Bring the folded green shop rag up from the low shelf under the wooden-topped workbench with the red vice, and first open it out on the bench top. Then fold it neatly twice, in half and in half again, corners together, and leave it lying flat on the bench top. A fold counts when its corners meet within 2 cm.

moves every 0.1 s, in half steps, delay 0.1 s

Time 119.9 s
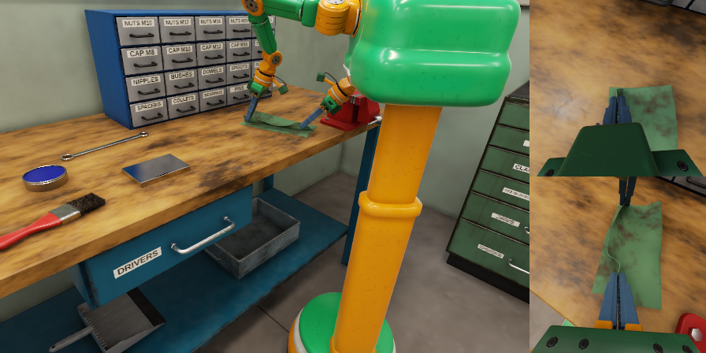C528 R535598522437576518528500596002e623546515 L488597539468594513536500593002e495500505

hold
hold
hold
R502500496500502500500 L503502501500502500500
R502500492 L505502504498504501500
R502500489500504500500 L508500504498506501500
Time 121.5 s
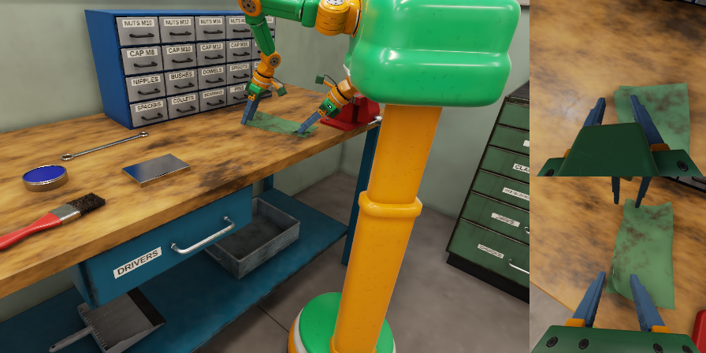C528 R533598515438576520531500595042e621549511 L487597536469594514540500592042e493500501

R503458498 L503458498
R504444502501496502500 L503446498
R503434505501494502500 L503436498
R504438507500494500500e497464528 L501442497
R504446507500494500500 L501452497
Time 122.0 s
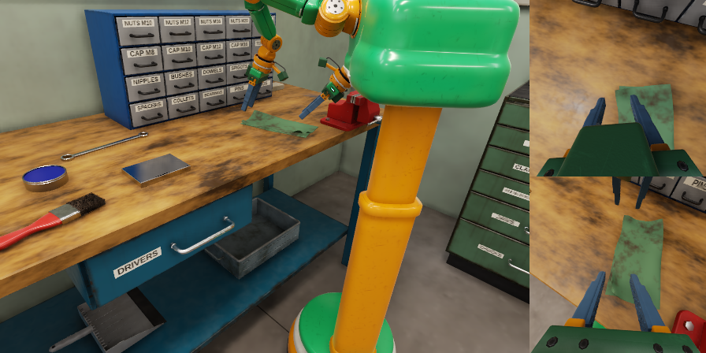C528 R534584516437575518529500596042e621545516 L487584535469594514540500592042e493492495

R502468503 L502472499
R501488502
L501498497
hold
hold
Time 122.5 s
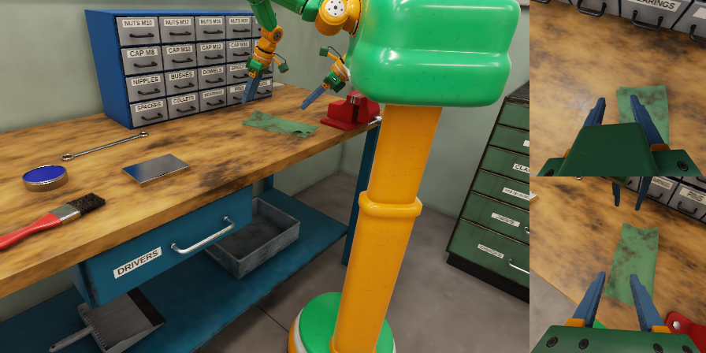C528 R534578518437575517527501596042e621540519 L487579535468594513540501592042e493488493

hold
hold
hold
L503498498
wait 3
R501510502502498499460 L503498501502504499512
R499522506501498497460 L502500503503512501500
R495536511499498496469 L503502505503522501500
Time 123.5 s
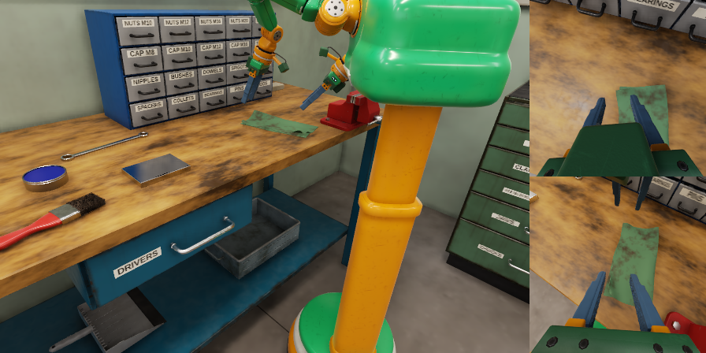C528 R534579518437576517526500597032e621540519 L487579535469594514541500591049e493488492

R493548514499496496500 L504502507506528501500
R494556516499496496500 L507502510507532500500
R496556512499498496500 L506500513507536500500
R499548506499498498500 L505500511507536500500
R503542501 L507502510507536500500
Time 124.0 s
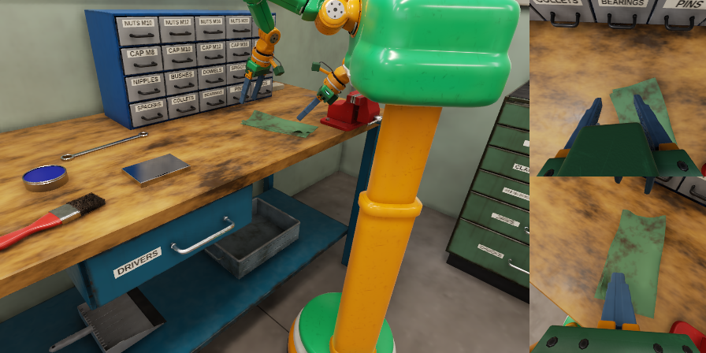C528 R532592522440578515523500597000e619542517 L487579538474593526564496577054e492488488

R506530494 L507502510507536500500
R507520486 L507500510507534500500
R510510479 L507500510507534500500
R512502475 L505502508507536503500
R512500475 L505502508508536502500
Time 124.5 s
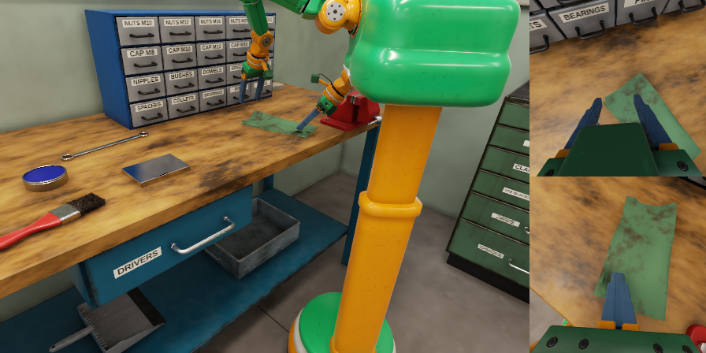C528 R532600519439578514523500597000e619546514 L488580542485591540585492551054e491487486

R512502475 L505500508507536500500
R512502478 L505500508507534500500
R510502479 L508500509507534500500
R508502483 L508502509506534501500
R507504486501500497500 L505502508506534501500
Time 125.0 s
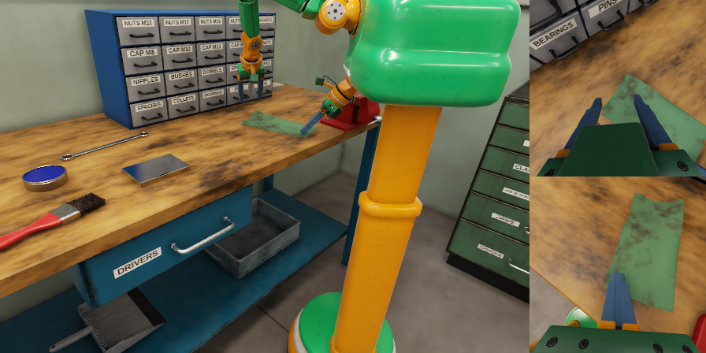C528 R535600514439578514523500597000e622548512 L490580545499587549598490520054e492486487

R505504489 L507500507507536500500
R504502492500500500500 L507500507508536502500
R503496493 L506502506508534502500
R504486495 L506500506507534500500
R504470499 L506500506507534500500
